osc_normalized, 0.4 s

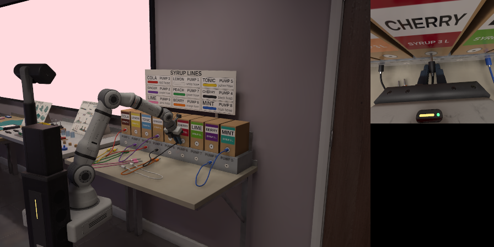R 654 -246 139, 54 -10 -84, -19 -98 0, 17. Base. Camera -1031 -1123 639, 88 43 -20, 44 -90 0

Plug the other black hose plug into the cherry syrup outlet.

[0.061, -0.011, -0.004, 0.001, 0.004, -0.002, 1.00, 0.000, 0.000, 0.000]
